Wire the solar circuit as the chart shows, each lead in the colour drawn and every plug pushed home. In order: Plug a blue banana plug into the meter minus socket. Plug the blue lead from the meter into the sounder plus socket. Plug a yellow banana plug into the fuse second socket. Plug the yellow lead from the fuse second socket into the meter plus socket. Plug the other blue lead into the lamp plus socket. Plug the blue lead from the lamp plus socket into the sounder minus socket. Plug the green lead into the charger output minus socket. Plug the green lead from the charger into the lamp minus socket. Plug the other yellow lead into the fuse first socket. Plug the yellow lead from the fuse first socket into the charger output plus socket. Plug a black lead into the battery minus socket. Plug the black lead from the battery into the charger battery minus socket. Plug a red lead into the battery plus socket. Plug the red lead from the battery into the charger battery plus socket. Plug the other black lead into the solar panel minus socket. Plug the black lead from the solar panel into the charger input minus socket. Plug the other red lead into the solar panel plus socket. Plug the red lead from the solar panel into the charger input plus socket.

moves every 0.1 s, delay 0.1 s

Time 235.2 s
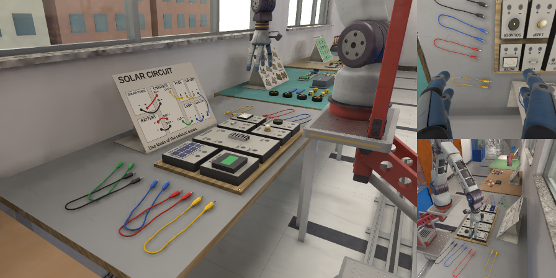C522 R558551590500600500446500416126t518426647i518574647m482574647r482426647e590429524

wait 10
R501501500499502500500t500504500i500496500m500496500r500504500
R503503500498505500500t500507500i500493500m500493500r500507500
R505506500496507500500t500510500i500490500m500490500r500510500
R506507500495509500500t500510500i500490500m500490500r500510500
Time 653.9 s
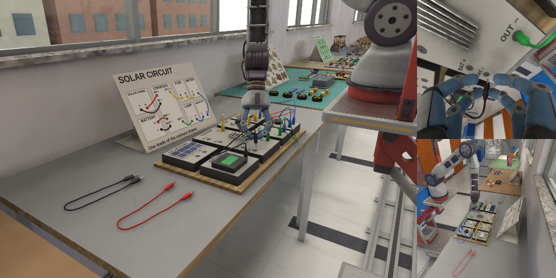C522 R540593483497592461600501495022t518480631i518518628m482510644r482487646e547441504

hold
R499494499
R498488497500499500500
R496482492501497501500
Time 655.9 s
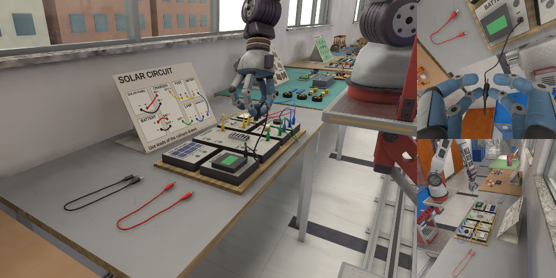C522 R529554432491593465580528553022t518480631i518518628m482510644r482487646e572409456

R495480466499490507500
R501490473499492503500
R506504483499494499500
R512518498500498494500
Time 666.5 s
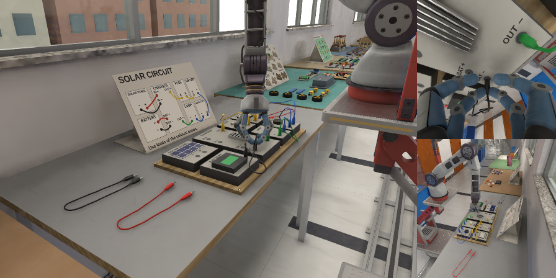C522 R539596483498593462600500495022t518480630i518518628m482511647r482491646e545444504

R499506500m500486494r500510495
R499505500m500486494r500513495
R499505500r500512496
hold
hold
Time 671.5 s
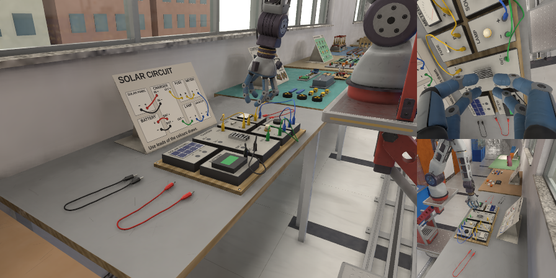C522 R543567509485599507561514422022t518480630i518518628m482519647r482482647e572414491

hold
hold
hold
R504498515504505498500
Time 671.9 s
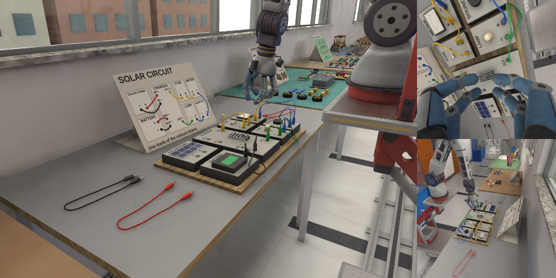C522 R543567510486599509559515421022t518480630i518518628m482519647r482482647e573414490

R507497529508509496500
R509497531508510496500
R508497523507509496500
R509496522506512496500
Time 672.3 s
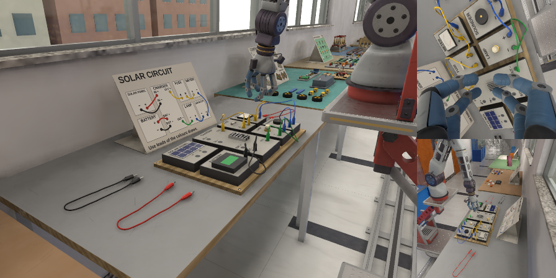C522 R546566521493598520549521416022t518480630i518518628m482519647r482482647e573414492

R509495523507516497500
R510494523506518497500
R509494519505519498500
R508495516504520498500
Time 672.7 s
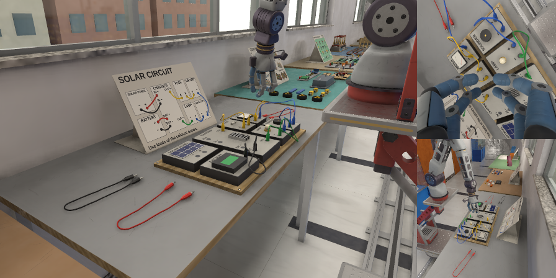C522 R550564530502596528529526408022t518480630i518518628m482519647r482482647e574414493

R508495514504520498500
R508495513503520498500
R508495513502520499500
R507496513501520499500
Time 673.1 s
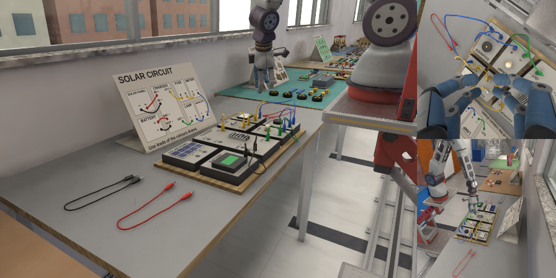C522 R554562536512595530503530404022t518480630i518518628m482519647r482482647e574415495

R505496513501520499500
R505497513501520499500
R505498513501520499500
R505499513501520499500
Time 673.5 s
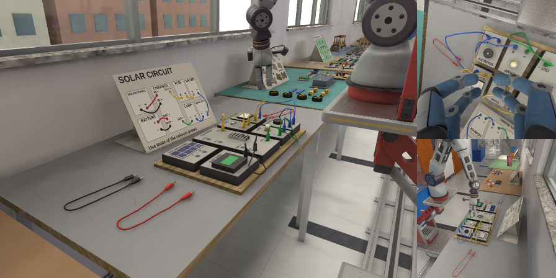C522 R556560541521594526476531408022t518480630i518518628m482519647r482482647e574416498

R505500513500520499500
R505500513499520500500
R505500514499520500500
R505501514499520499500
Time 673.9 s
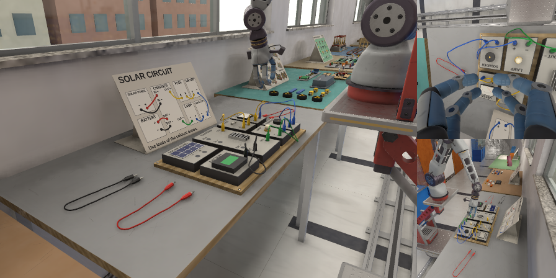C522 R558560546528594518451530418022t518480630i518518628m482519647r482482647e574418502

R504502514498520499500
R504502514498520500500
R504502514497520501500
R504502515497520501500
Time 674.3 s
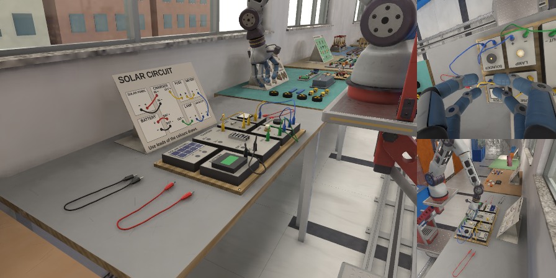C522 R560561551532595507430528434022t518480630i518518628m482519647r482482647e574422509

R504502516497520501500
R504502516497520501500
R503503516496520501500
R503503515495519502500
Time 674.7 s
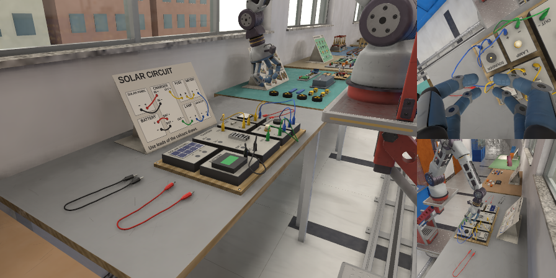C522 R561562557531595493414524455022t518480630i518518628m482519647r482482647e576426517

R502502515495519502500
R504501515495519503500
R504501516495519503500
R504501516495519503500
